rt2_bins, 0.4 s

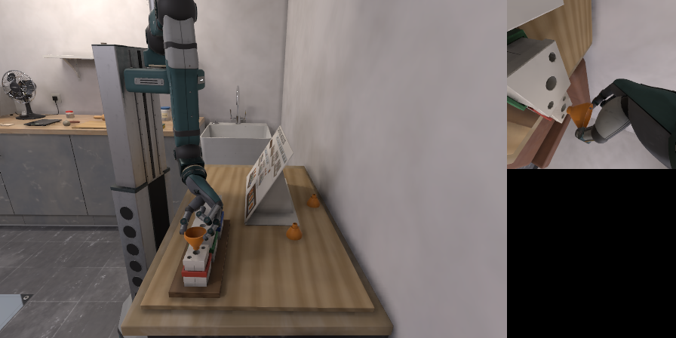R 376 -462 160, -9 -81 -59, 100 -10 -2, 30, tips 15 15 124, 15 75 125, 6 45 62. Base. Camera 626 -952 528, -21 91 -36, 97 24 2

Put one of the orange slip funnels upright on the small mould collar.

0 128 127 126 127 128 128 216 128 128 128 128 128 128 128 128 128 128 128 128
